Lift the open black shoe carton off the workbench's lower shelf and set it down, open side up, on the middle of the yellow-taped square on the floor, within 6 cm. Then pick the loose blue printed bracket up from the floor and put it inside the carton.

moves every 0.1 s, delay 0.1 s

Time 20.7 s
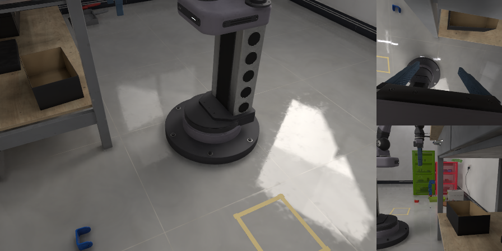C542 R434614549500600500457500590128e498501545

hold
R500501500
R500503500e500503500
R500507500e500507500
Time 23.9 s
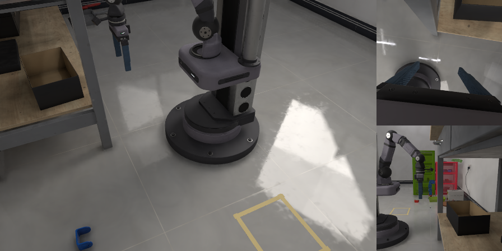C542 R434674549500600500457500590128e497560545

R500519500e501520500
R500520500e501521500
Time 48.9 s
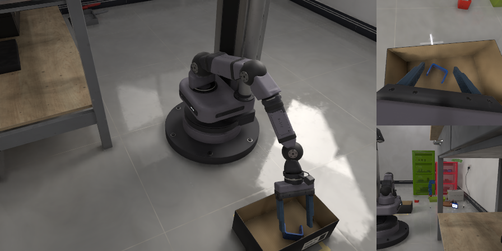C542 R600753398509584446401500483094e561646484

R498457511
R497459512
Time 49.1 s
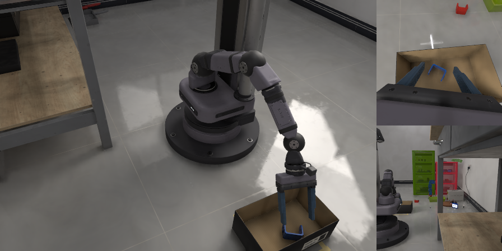C542 R600743400509584446401500483094e559639487

R498462511
R498466510
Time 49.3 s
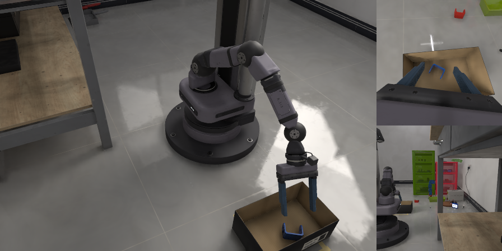C542 R599734402509584446401500483094e558631491

R497472509
R497477508
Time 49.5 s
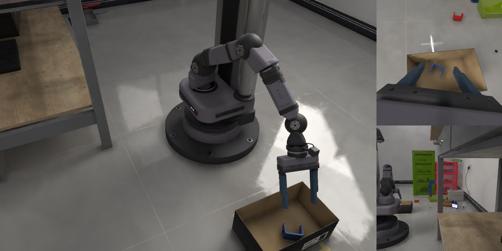C542 R599727404509584446401500483094e556626494

R498487505
R500495502
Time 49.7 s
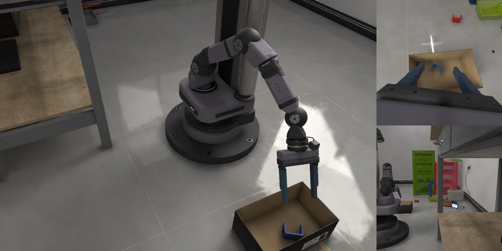C542 R598722406509584446401500483094e554622496

hold
hold
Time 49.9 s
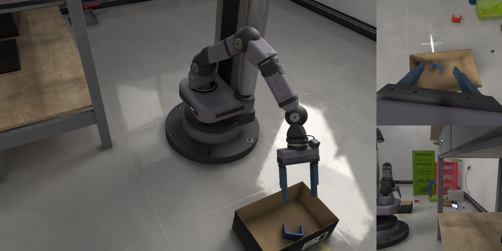C542 R598722406509584446401500483094e554622497

hold
hold
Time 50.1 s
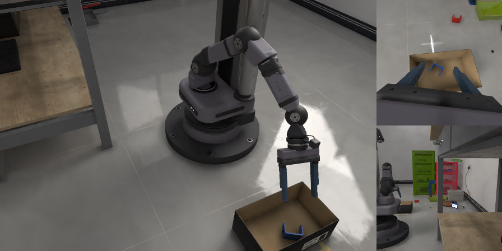C542 R598722406509584446401500483094e554622497

hold
hold
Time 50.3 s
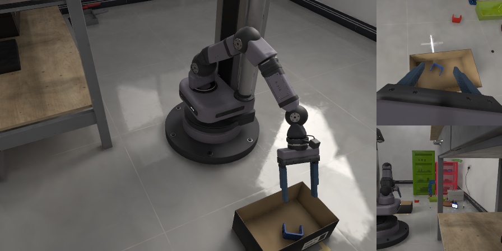C542 R598722406509584446401500483094e554622497

hold
hold
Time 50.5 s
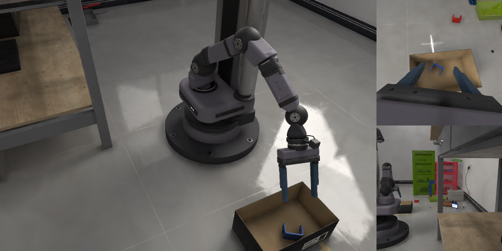C542 R598722406509584446401500483094e554622497

done
